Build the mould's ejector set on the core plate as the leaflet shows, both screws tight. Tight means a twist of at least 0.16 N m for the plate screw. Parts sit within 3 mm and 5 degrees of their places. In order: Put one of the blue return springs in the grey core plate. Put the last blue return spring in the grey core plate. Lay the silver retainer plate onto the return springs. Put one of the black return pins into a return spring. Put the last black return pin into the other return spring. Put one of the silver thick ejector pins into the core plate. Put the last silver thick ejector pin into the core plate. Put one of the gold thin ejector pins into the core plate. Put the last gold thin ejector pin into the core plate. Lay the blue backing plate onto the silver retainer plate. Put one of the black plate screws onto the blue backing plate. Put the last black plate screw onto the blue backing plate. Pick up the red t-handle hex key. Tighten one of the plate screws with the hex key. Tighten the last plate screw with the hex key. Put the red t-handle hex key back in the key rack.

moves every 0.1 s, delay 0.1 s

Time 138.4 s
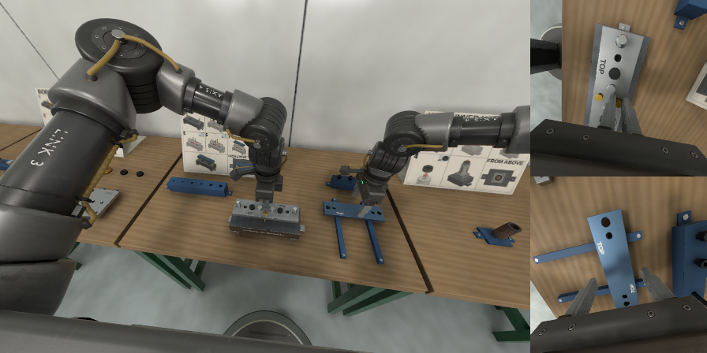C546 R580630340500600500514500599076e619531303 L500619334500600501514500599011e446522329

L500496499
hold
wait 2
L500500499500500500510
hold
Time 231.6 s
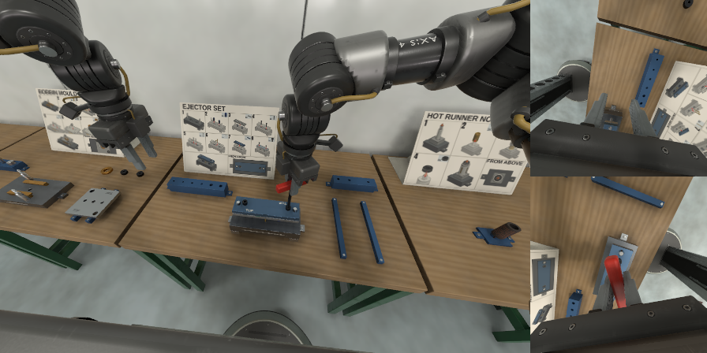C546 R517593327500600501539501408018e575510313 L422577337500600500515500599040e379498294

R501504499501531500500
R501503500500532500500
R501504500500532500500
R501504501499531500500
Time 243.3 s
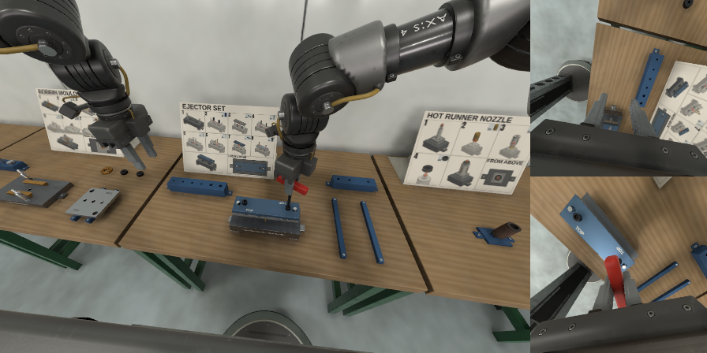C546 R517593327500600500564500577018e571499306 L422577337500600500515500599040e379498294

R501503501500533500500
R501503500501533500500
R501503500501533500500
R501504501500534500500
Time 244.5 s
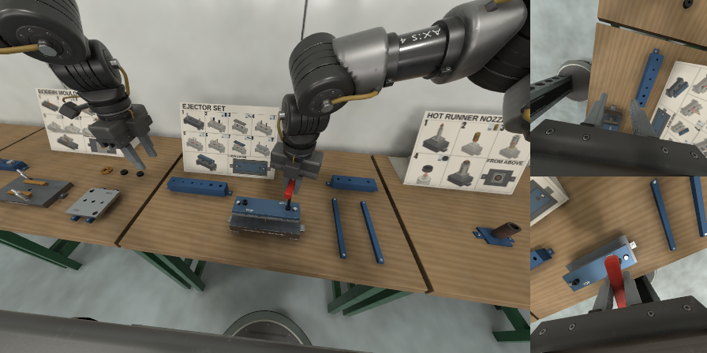C546 R517593327500600501591500458018e574506311 L422577337500600500515500599040e379498294

R501503501500534500500
R501504500500533500500
R501504501500533500500
R501503501500533500500
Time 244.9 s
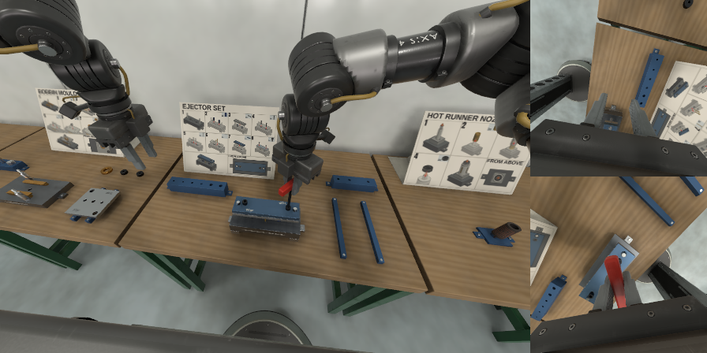C546 R517593327500600501564501423018e575508312 L422577337500600500515500599040e379498294

R501503500500533500500
R501503501500533500500
R501504501500533500500
R501504500500533500500
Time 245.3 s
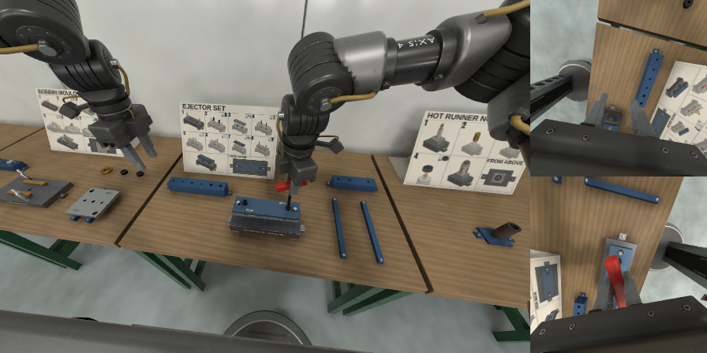C546 R517593327500600501525501403018e575510313 L422577337500600500515500599040e379498294

R501503501500534500500
R501503501500533500500
R501503500500533500500
R501504501500533500500
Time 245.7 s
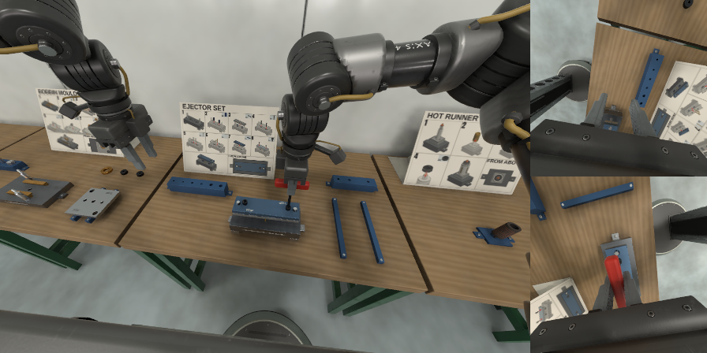C546 R517593327500600501482501402018e575512314 L422577337500600500515500599040e379498294

R501504501500533500500
R501503500500534500500
R501503501500534500500
R501501500500525500500
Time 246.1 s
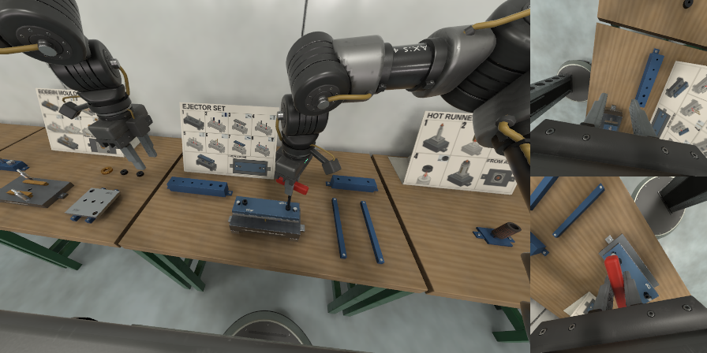C546 R517593327501600501441501419018e575514315 L422577337500600500515500599040e379498294

R501499500500512500500
R501498500500501500500
R501498500500496500500
R501498500500496500500
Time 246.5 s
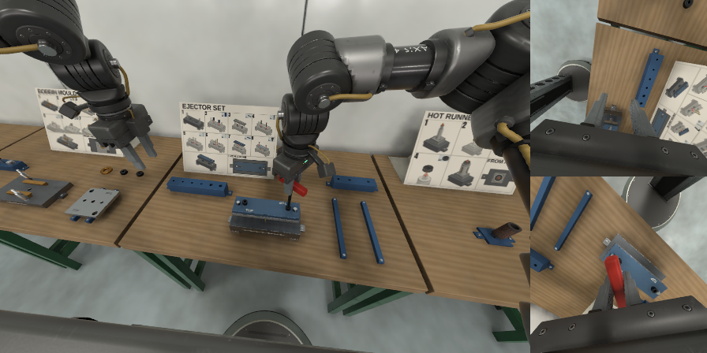C546 R517593327500600501429501429018e576515315 L422577337500600500515500599040e379498294

R500498500
R500497500
R500496500
hold
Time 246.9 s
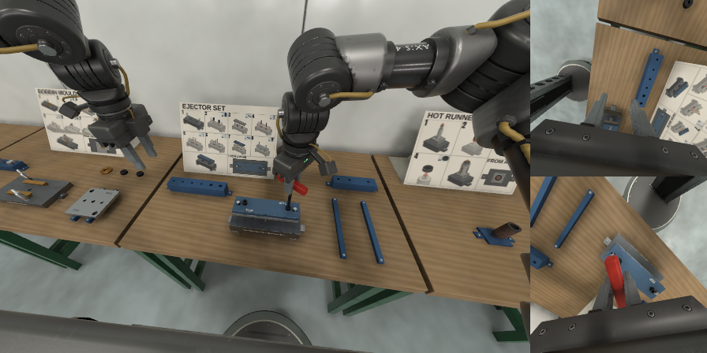C546 R517592327500600501432501427018e576515315 L422577337500600500515500599040e379498294

hold
R500499500
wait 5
Re500496498
R500499501499497500500e500492496
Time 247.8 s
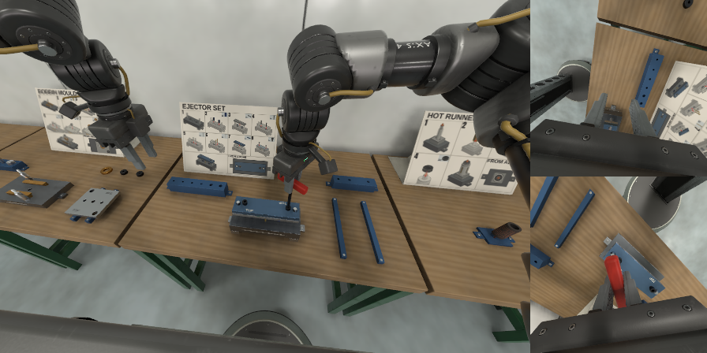C546 R517592327500600501432501427018e575514314 L422577337500600500515500599040e379498294

R500499501499482500500e497479490
R500499499500466500500e495468484
R500499498501455500500e495471485
R501499499500452501500
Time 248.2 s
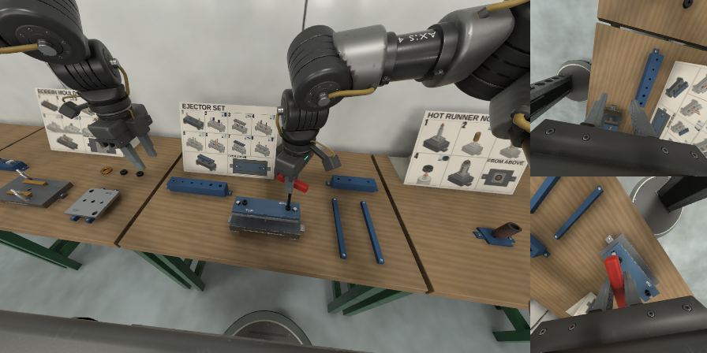C546 R517592327501600500449500414018e574507311 L422577337500600500515500599040e379498293

R500500500499453500500e498492495
R500500501500453500500
R500500501500453500500
R499499500500453500500
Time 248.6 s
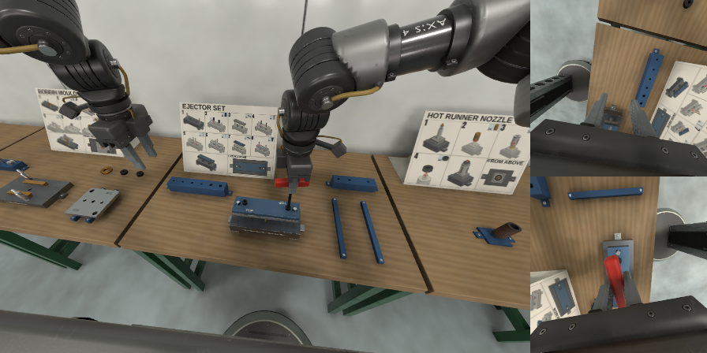C546 R517592327500600500511500401018e573502308 L422577337500600500515500599040e379498294

R500499499500453500500
R500499499500452500500
R501499499500452500500
R500500500500453500500
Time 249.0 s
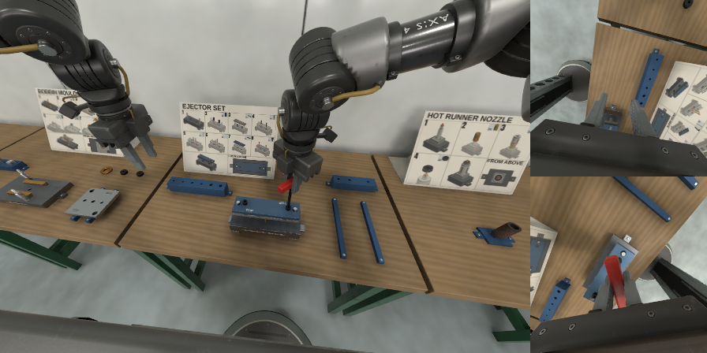C546 R517592327500600500562500422018e573500307 L422577337500600500515500599040e379498294

R500500500500453500500
R500500499500452500500
R501499499500452501500e498491494
R501499500500452500500
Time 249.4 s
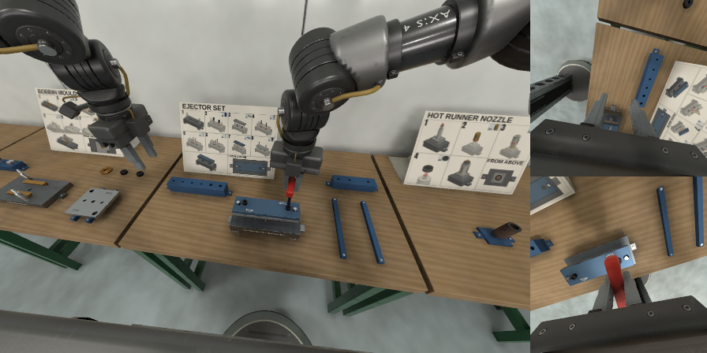C546 R517592327500600500597500474018e571499306 L422577337500600500515500599040e379498294

R500499500500453500500
R499500500500453500500
R500499500500453500500
R500499500500455500500
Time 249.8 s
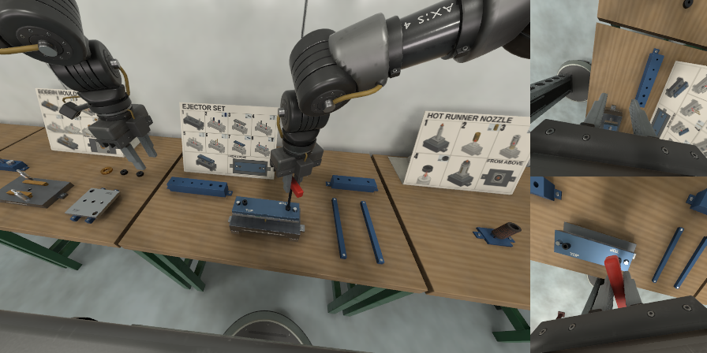C546 R517592327500600500590500544018e570496304 L422577337500600500515500599040e379498294

R500499499500470500500e497494495
R501500499500487501500
hold
hold
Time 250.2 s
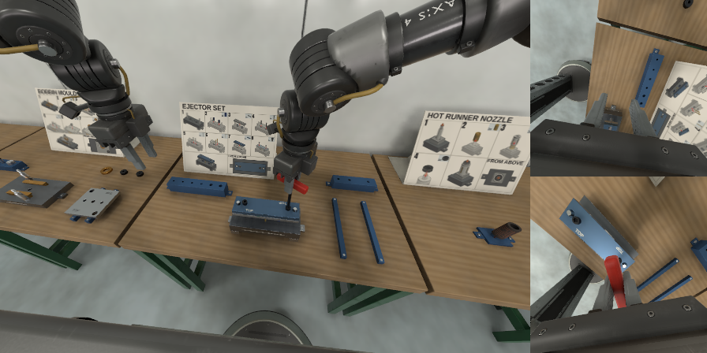C546 R517592327500600500563500578018e569494302 L422577337500600500515500599040e379498294

hold
hold
hold
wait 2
R500500500
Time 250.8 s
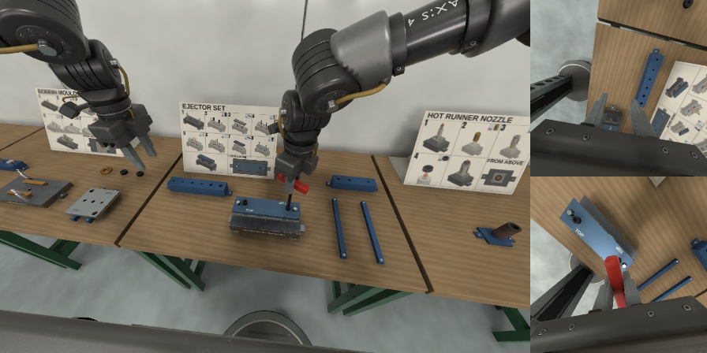C546 R517592327500600500563500578018e569494302 L422577337500600500515500599040e379498294

R500501500
R500502499
R500502499
R500502500
hold
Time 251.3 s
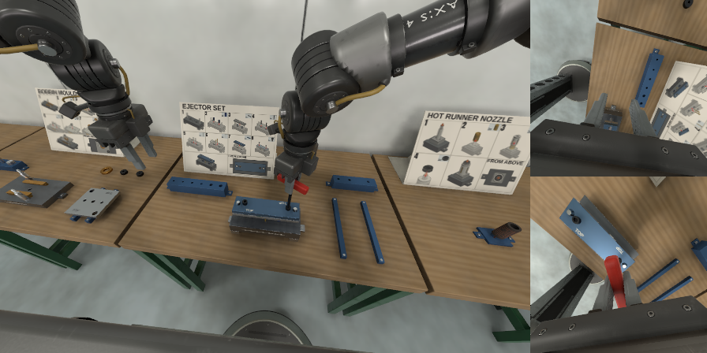C546 R517592327500600500563500578018e569494303 L422577337500600500515500599040e379498294

hold
hold
hold
hold
hold
R500500500
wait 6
R500501500
hold
R500501500500501500500
R500501500500504500500
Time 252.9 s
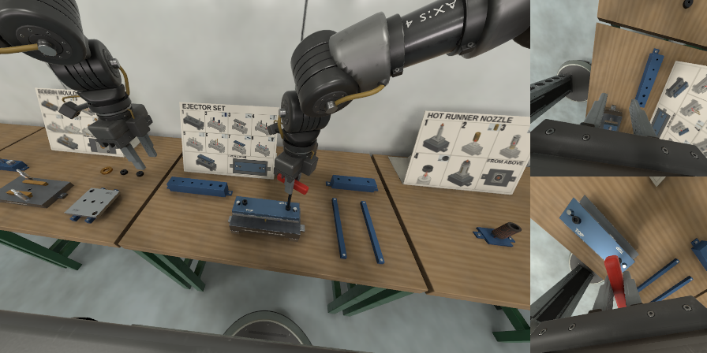C546 R517592327500600500563500578018e569494303 L422577337500600500515500599040e379498294

R500502500500506500500
R500502500500508500500
R500500500500509500500
R500499500500510500500
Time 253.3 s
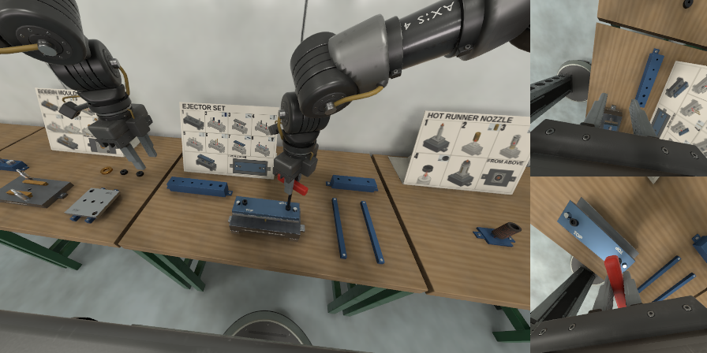C546 R517593327500600500568500573018e569495303 L422577337500600500515500599040e379498294

R500500500500509500500
R500502500500509500500
R500502500500509500500
R500502500500509500500
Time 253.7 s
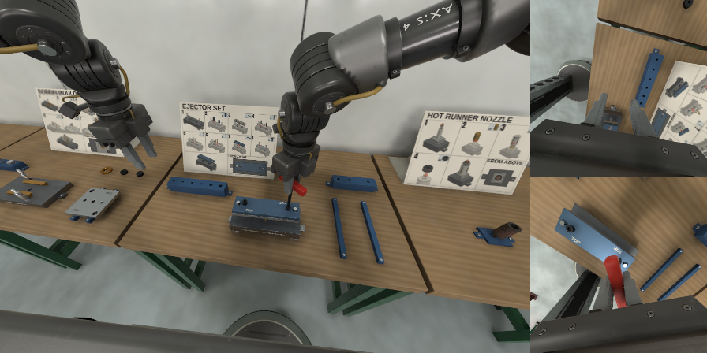C546 R517593327500600500577500564018e570495304 L422577337500600500515500599040e379498294

R500501500500509500500
R500501500500509500500
R500499500500499500500
R500499500500495500500
